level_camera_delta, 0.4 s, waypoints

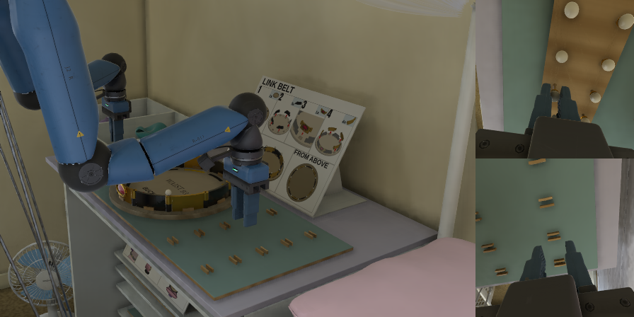R 25 536 1114, 0 100 0, 56 0 -83, 30. L -357 578 1732, 0 100 0, 57 0 -82, 13. Base. Camera 648, 1 34 94, 100 -2 0

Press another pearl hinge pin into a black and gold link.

R500500500 L503462496500500500487 B500500500
